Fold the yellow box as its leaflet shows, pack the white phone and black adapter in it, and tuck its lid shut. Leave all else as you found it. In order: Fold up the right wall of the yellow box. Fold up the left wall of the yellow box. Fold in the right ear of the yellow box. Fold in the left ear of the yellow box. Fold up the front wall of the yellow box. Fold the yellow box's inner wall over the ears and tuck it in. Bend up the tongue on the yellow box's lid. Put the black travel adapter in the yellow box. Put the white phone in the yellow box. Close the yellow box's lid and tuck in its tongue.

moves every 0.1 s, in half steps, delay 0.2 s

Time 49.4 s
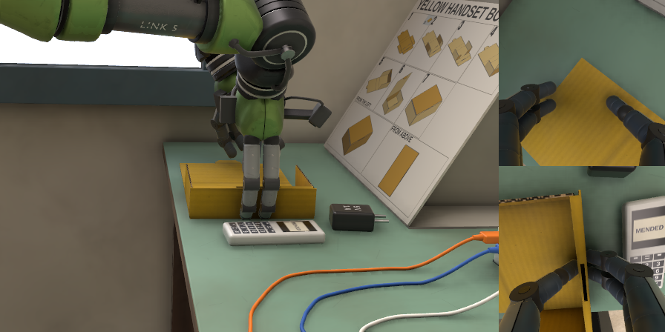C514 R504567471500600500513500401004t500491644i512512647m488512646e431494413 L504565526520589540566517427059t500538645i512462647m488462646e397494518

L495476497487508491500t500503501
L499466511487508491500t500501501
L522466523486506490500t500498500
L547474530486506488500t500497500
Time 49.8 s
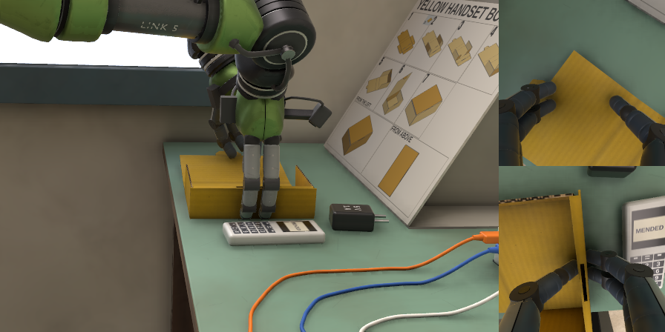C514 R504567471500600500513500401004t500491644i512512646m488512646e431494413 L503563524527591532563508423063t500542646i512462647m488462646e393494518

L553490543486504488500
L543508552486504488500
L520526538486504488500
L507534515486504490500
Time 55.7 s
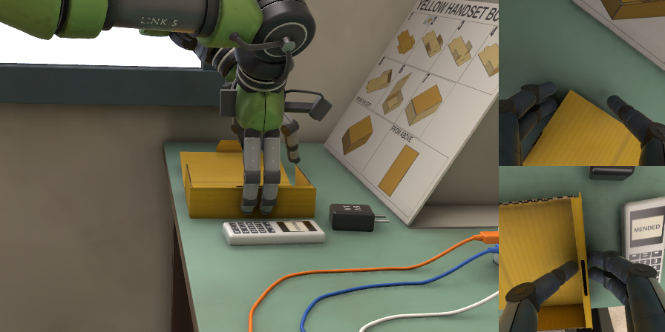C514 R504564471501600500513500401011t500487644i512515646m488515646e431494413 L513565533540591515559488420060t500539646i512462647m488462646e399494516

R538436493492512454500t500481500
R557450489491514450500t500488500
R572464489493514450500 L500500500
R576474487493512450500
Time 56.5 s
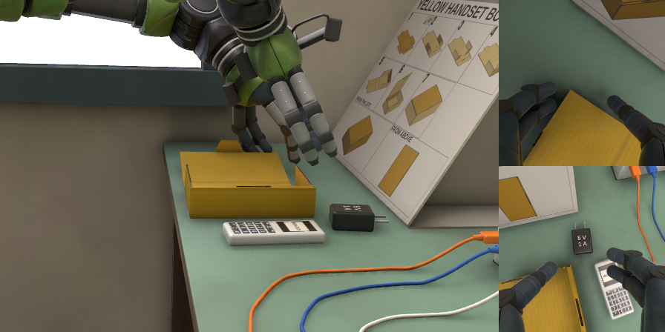C514 R522547468549587489496490401058t500462645i512537646m488537646e422494409 L513565533540591515559488420060t500539646i512462647m488462646e400494516

hold
hold
hold
R511542495
R522582491
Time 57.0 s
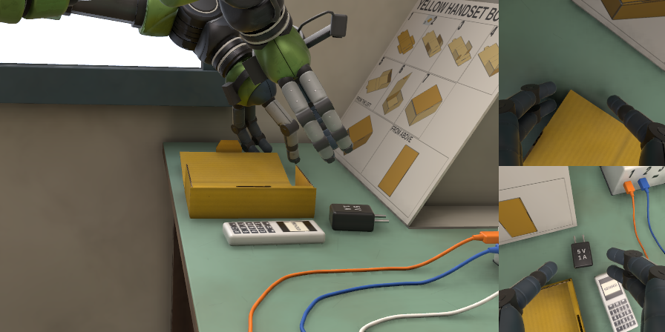C514 R525546468554583487493489401058t500462645i512537646m488537646e423494409 L512565533540591515559488420060t500539646i512462647m488462646e399494516

R529598491
R525584492
R517562495
R511542495
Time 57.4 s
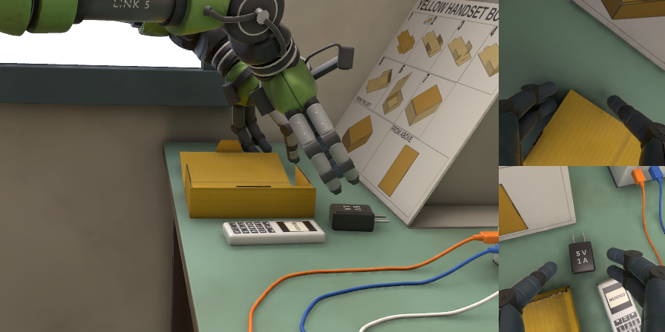C514 R529557467554583487493489401058t500462645i512537646m488537646e426494411 L512565533540591515559488420060t500539646i512462647m488462646e400494516

R503522497
R501508498
hold
hold
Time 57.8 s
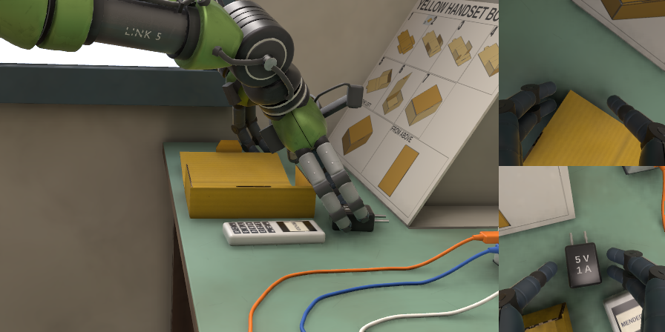C514 R531566466554583487493489401058t500462645i512537646m488537646e429494413 L512565533540591515559488420060t500539646i512462647m488462646e399494516

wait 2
Rt500508500i500492500m500492500
Rt500512500i500488500m500488500
Rt500512500i500488500m500488500
Rt500512500i500488500m500488500
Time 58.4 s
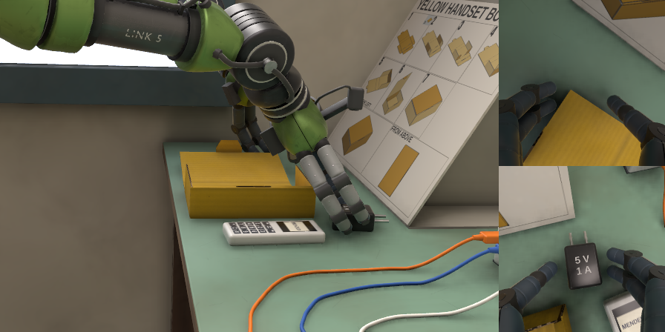C514 R532566466554583487493489401057t500463645i512537646m488537646e429494413 L512565533540591515559488420060t500539646i512462647m488462646e399494516

Rt500502500i500498500m500498500
Rt500505498i500496499m500496499
Rt500510496i500493497m500493497
Rt500513496i500491497m500491497
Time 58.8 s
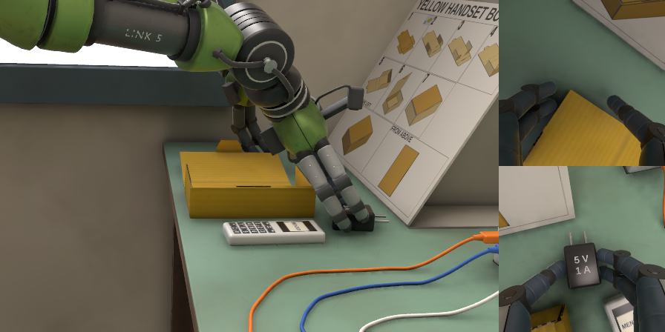C514 R532566466554583487493489401035t500474645i512526647m488526647e429494413 L512565533540591515559488420060t500539646i512462647m488462646e399494516

Rt500513496i500490497m500490497
Ri500490498m500490498
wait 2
R496462501500498500500
R492426507500496500500
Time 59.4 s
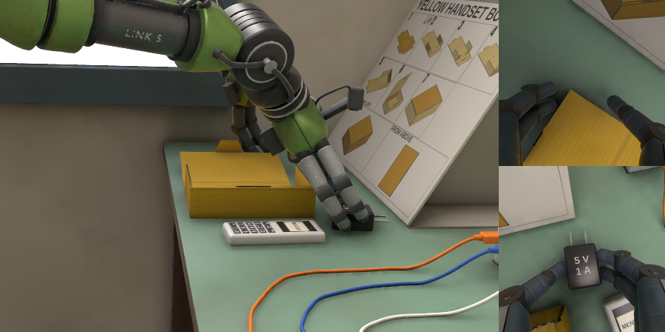C514 R532566466554583487493489401033t500475645i512525646m488525646e429494413 L512565533540591515559488420060t500539646i512462647m488462646e399494516

R474408518499494498500
R454416533500492500500
R434446549500490500500
R422474559500490500500
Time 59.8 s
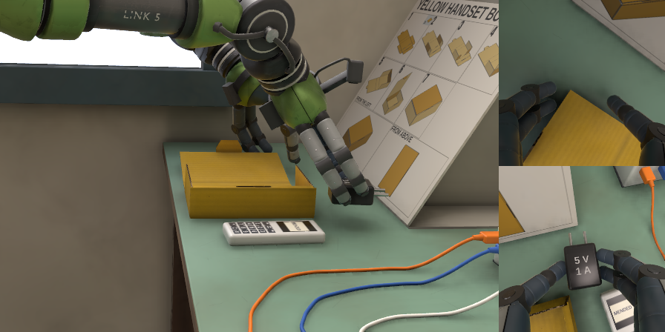C514 R530557468554583489495489401033t500475645i512525646m488525646e427494411 L513565533540591515559488420060t500539646i512462647m488462646e399494516

R415500565500490500500
R417512565500490500500
R427522556500492500500
R442524543500494500500
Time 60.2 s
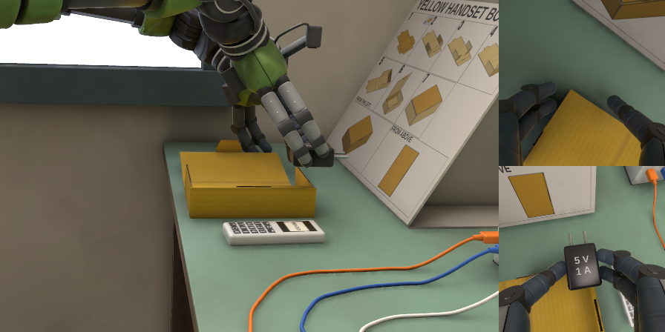C514 R518550477555583492501489401033t500475645i512525646m488525646e422494408 L512565533540591515559488420060t500539646i512462647m488462646e399494516

R464518526
hold
R494502502
hold
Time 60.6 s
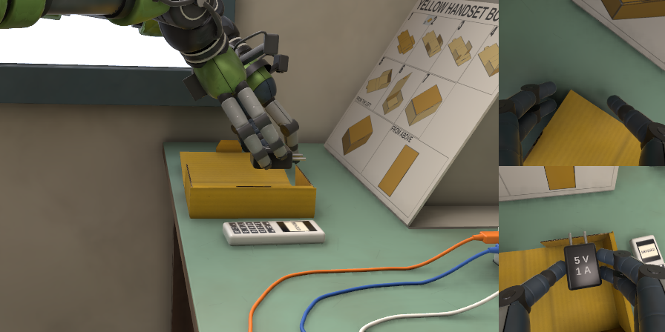C514 R507554486556583493505489401033t500475645i512525646m488525646e421494407 L512565533540591515559488420060t500539646i512462647m488462646e400494516

hold
R498528499
R498554499
R498562499
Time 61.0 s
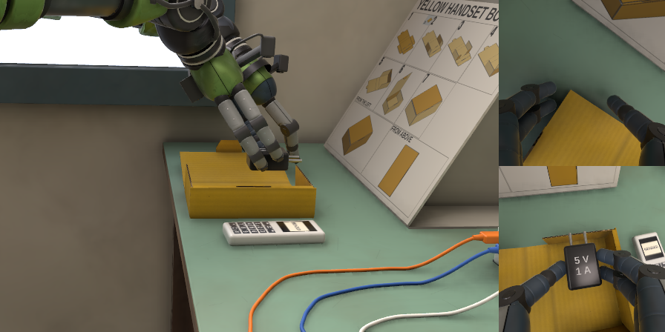C514 R506554486555583494505489401033t500475645i512525646m488525646e421494407 L512565533540591515559488420060t500539646i512462647m488462646e400494516

R498548501
R498530501
R498516501
R498508499
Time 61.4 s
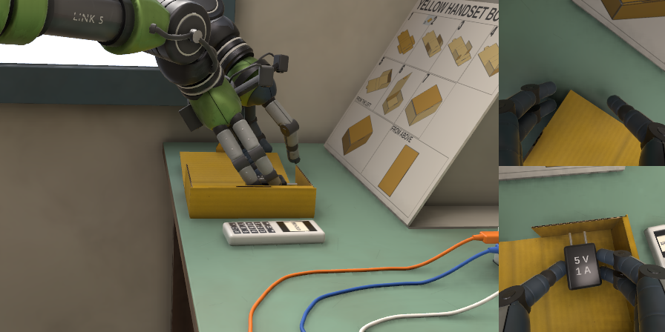C514 R506564486555583494505489401033t500475645i512525646m488525646e422494408 L512565533540591515559488420060t500539646i512462647m488462646e400494516

hold
hold
hold
Rt500506499i500495499m500495499
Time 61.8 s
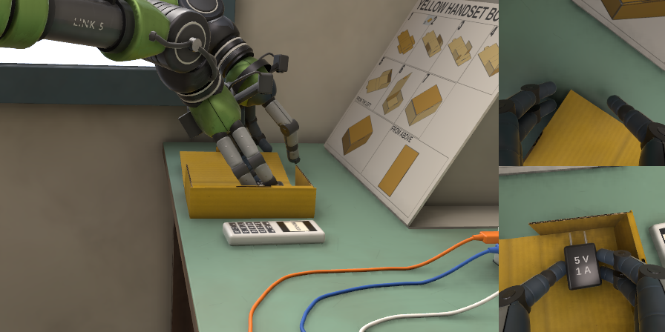C514 R506566486555583494505489401033t500475645i512525646m488525646e423494409 L512565533540591515559488420060t500539646i512462647m488462646e400494516

R498498501t500501500i500499500m500499500
R498494501t500498500i500502500m500502500
R498484501t500497500i500503500m500503500
R498446492500498500500t500496500i500504500m500504500
R495410476501496502500t500492500i500508500m500508500
R487406437501494504500t500486500i500514500m500514500
R479428398502492506500m500512500
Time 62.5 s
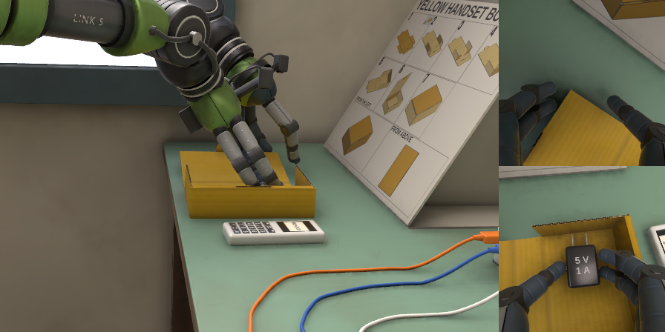C514 R506563486555583494506489401039t500472645i512528647m488528647e422494408 L513565533540591515559488420060t500539646i512462647m488462646e400494516

R475454370502492506500t500491500
R475468363502492506500
R475480378501492504500
R479488402501494502500
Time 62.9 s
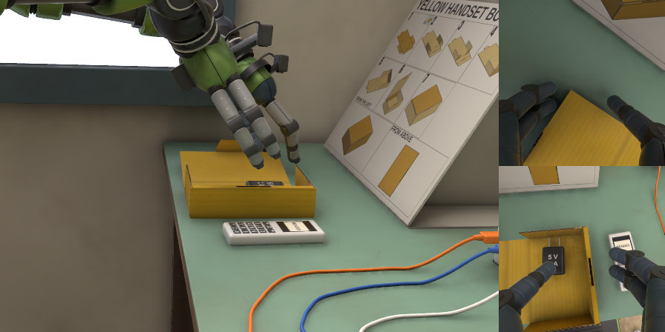C514 R503549472553585497511490401065t500459645i512541647m488541647e411493399 L512565533540591515559488420060t500539646i512462647m488462646e400494516

R486494440
hold
R498500492498500501500
R499500498
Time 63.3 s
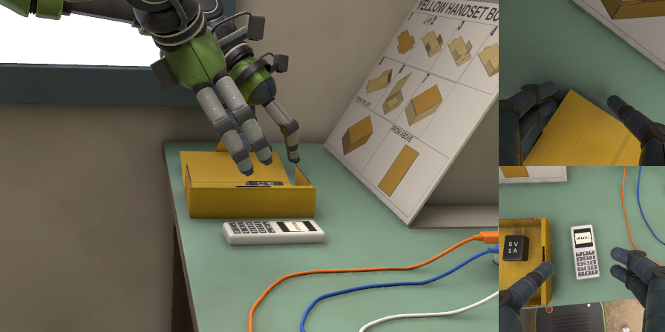C514 R500546453551586501515492401067t500457645i512542647m488542647e398490396 L512565533540591515559488420060t500539646i512462647m488462646e400494516

hold
R502506499t500501500i500499500m500499500
R510542499t500505500i500496500m500496500
R519578501t500501500i500499500m500499500
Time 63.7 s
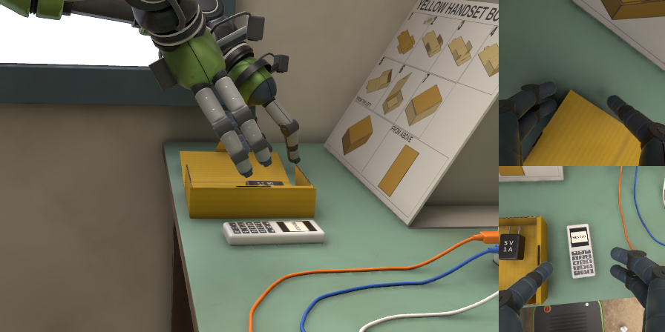C514 R500546452551586500515491402067t500457645i512542647m488542647e397490396 L513565533540591515559488420060t500539646i512462647m488462646e400494516

R523594499t500506500i500496500m500496500
R523586499t500499500i500501500m500501500
R516564499i500501500
R510544499i500501500m500501500
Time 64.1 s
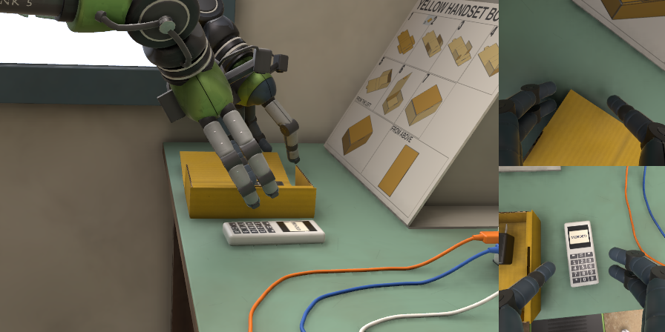C514 R503557453551586500515491402063t500460645i512540647m488539647e401491398 L512565533540591515559488420060t500539646i512462647m488462646e400494516

R504522499
hold
hold
hold
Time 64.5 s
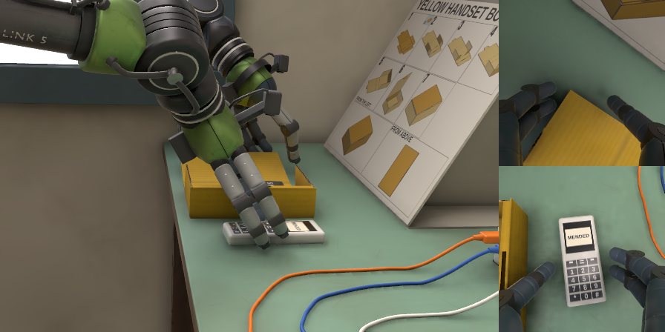C514 R505567452551586500515491401064t500459645i512540647m488540647e405492400 L513565533540591515559488420060t500539646i512462647m488462646e400494516

Rt500508501i500492500m500492500
Rt500512501i500488500m500488500
Ri500488500m500488500
Rt500508500i500493500m500493500
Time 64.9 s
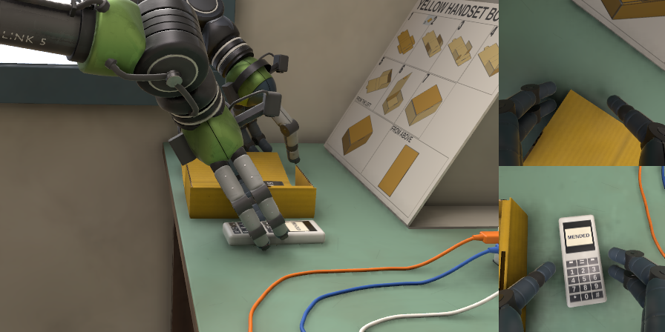C514 R505567453551586500515492401058t500461645i512537647m488537647e404492400 L512565533540591515559488420060t500539646i512462647m488462646e400494516

Rt500504499i500497499m500497499
Rt500508497i500495498m500493498
Rt500513496i500492498m500490498
Rm500489498
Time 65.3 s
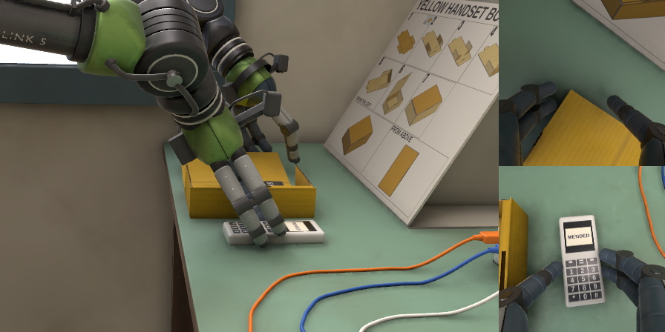C514 R505567453551586500515492401043t500469646i512528646m488530647e404492400 L512565533540591515559488420060t500539646i512462647m488462646e400494516

Rt500512497i500493499m500487498
hold
hold
R497462505m500487497
R496424514500502500500
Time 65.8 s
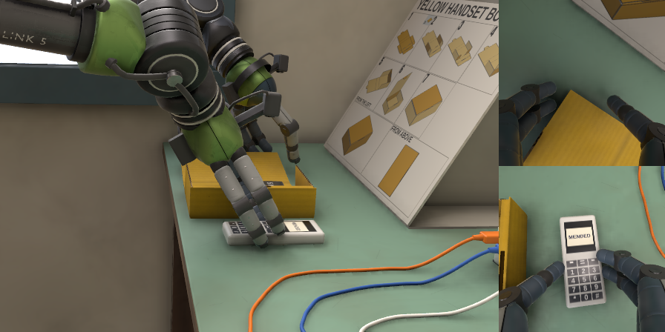C514 R505567452551586500515491402039t500471645i512525646m488530647e405492400 L512565533540591515559488420060t500539646i512462647m488462646e400494516

R489408539
R481420562500504500500
R474446587502504499500
R472470600502506499500
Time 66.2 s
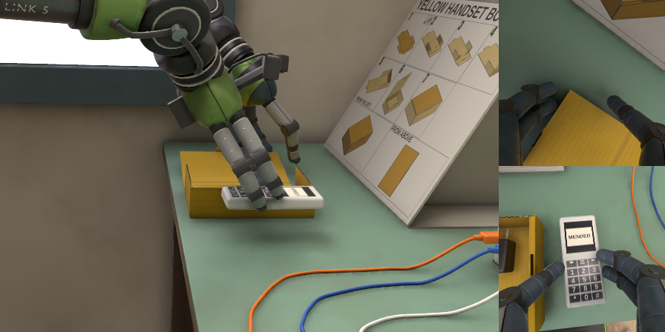C514 R504555456551586499514491401039t500471645i512525646m488530647e403492399 L513565533540591515559488420060t500539646i512462647m488462646e400494516

R470490607
R469500610500504500500
R469510610500504500500
R468516608502504499500
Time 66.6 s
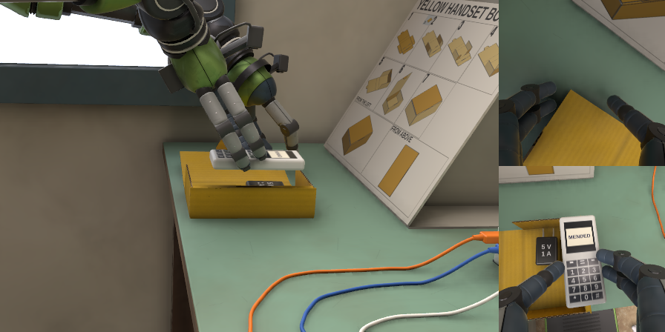C514 R500550474551586498511491401039t500471645i512525646m488530647e410493398 L512565533540591515559488420060t500539646i512462647m488462646e400494516

R472520594502504501500
R477520574
R484512545
R491506519
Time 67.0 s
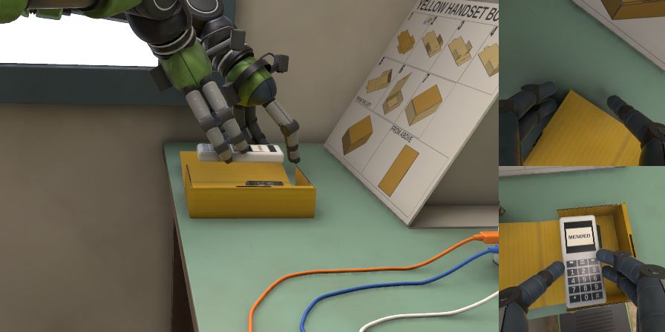C514 R495553492551586496508491401039t500471645i512525646m488530647e419494404 L512565533540591515559488420060t500539646i512462647m488462646e400494516

hold
hold
hold
hold
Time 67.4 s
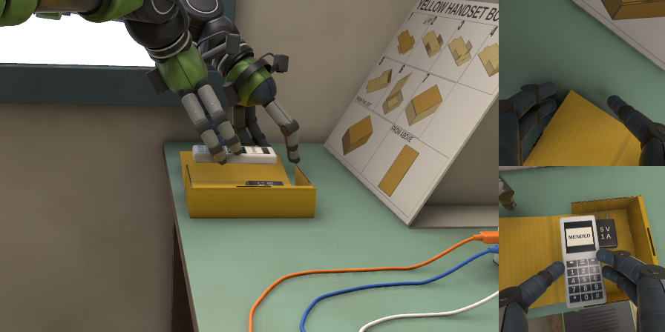C514 R493555496550586496508491401039t500471645i512525646m488530647e422494408 L512565533540591515559488420060t500539646i512462647m488462646e400494516

R498526501
R498552501t500511498i500492498
R498558492
R499544482
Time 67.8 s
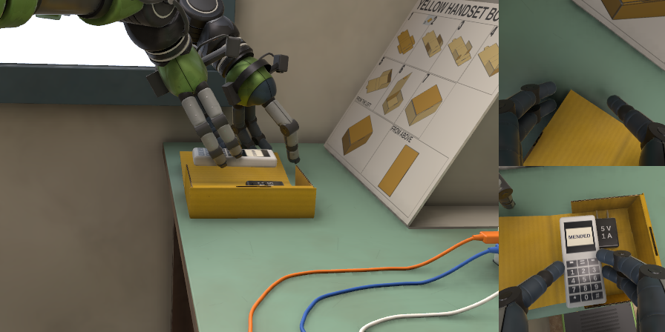C514 R493557496550586497508491401039t500471645i512525646m488530647e422494408 L512565533540591515559488420060t500539646i512462647m488462646e400494516

R500526471
R501514468
R501508470
R501506477
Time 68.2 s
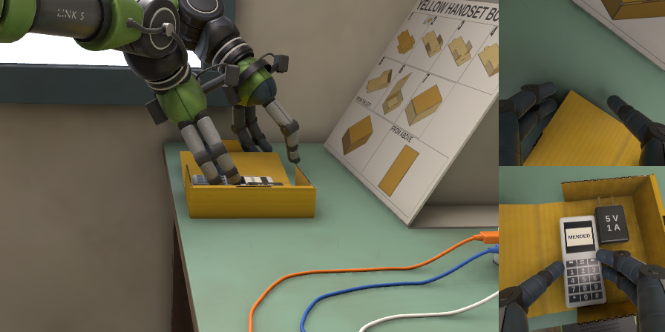C514 R494565493550586497508491401039t500471645i512525646m488530647e422494408 L512565533540591515559488420060t500539646i512462647m488462646e400494516

R501504483
hold
hold
hold
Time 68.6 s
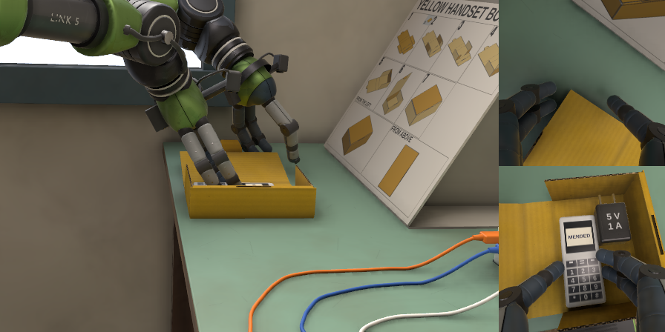C514 R494566490550586497508492401039t500471645i512525646m488530647e420494405 L512565533540591515559488420060t500539646i512462647m488462646e400494516

Rt500509498i500494498m500491498
Rt500503499i500498499m500497499
Rt500499500i500501500m500501500
Rt500498500i500502500m500502500
Rt500497500i500504500m500503500
Rt500496500i500505500m500505500
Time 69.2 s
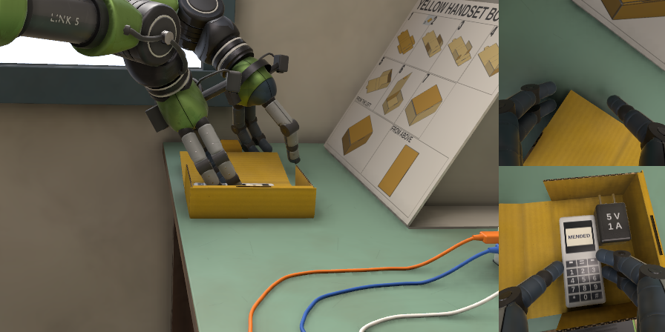C514 R494566489550586497508491401041t500470645i512525646m488530646e420494405 L512565533540591515559488420060t500539646i512462647m488462646e400494516

Rt500493500i500509500m500507500
R498500501t500493500m500504500
Rt500493500i500506500
Ri500503501
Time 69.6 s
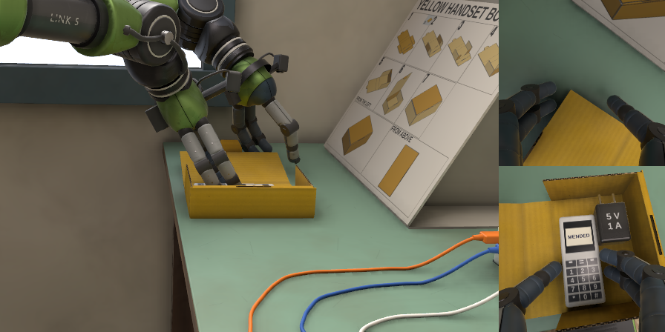C514 R494566489550586497508491401049t500466645i512530646m488535646e420494405 L512565533540591515559488420060t500539646i512462647m488462646e400494516

Rt500496501i500502501m500499500
R499496498
R499488498
R499462498
